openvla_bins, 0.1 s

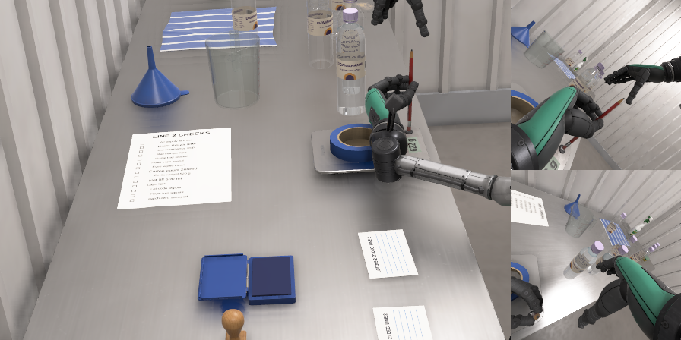R 289 -290 1699, 7 86 50, -70 -32 64, 96, tips 15 -12 123, 21 106 124, 4 106 125, -13 107 122, -28 104 102. L 296 -166 1652, 71 -46 54, 71 46 -54, 2, tips 15 -38 124, 21 -56 125, 4 -54 125, -12 -51 122, -27 -51 109. Camera 827, -7 -86 -50

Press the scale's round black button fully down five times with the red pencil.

128 128 128 128 128 128 255 128 128 128 128 128 128 128 128 128 128 128 128 128 128 128 127 128 127 128 128 128 1 128 128 128 128 128 128 128 128 128 128 128 128 128 128 128
